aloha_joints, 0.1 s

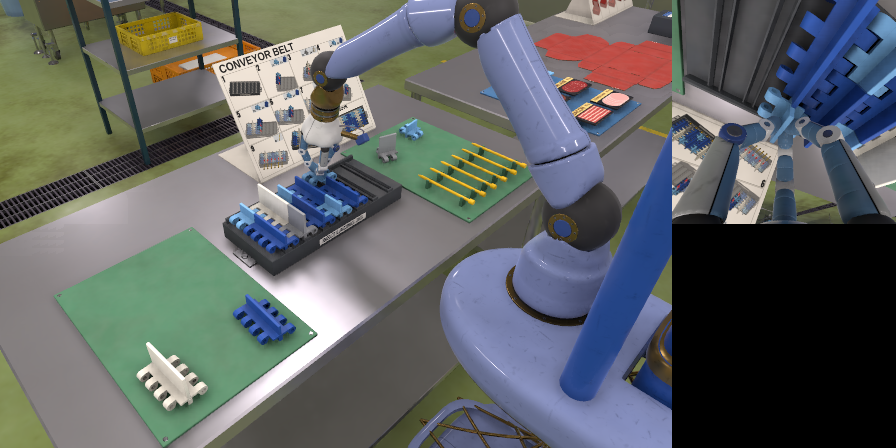R joints 3 36 13 89 -16 45 -72, 621 45 85, 20 -3 -98, 3 100 -3, 1, tips 0 -12 146, 6 4 145, -5 5 146. Torso joints 530. Base. Camera -137 717 725, 56 -54 -62, -69 -72 0
[0.059, 0.634, 0.232, 1.555, -0.274, 0.783, -1.250, 0.01, 0.000, -0.012, 0.146, 0.006, 0.004, 0.145, -0.005, 0.005, 0.146, 0.530, 0.000, 0.000, 0.000]

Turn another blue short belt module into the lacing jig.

[0.057, 0.640, 0.231, 1.557, -0.277, 0.777, -1.248, 0.14, 0.000, 0.011, 0.133, -0.018, -0.011, 0.125, 0.020, -0.012, 0.125, 0.530, 0.000, 0.000, 0.000]
